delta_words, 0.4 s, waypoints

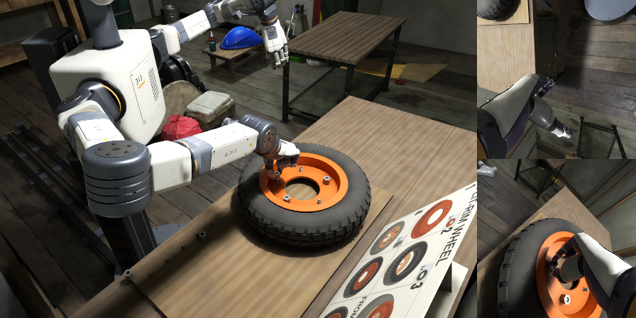R 65 605 699, 1 100 0, 63 0 78, 4, tips 16 32 124, 16 58 125, 7 44 63, -10 42 56, -22 41 51. L 95 473 1242, 14 69 71, -17 -69 70, 96, tips 15 12 123, 21 -105 124, 4 -106 125, -13 -107 121, -28 -104 103. Base. Camera 700, -4 62 79, 100 7 0

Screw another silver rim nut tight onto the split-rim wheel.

R down 7 near 1 tipaway 0 close 4t501513495i502487495m500500500r500500500l501499501 L right 1 down 1 cw 1 tipleft 1t500500500i500501500m500501500r500500500l500500500 B500500500
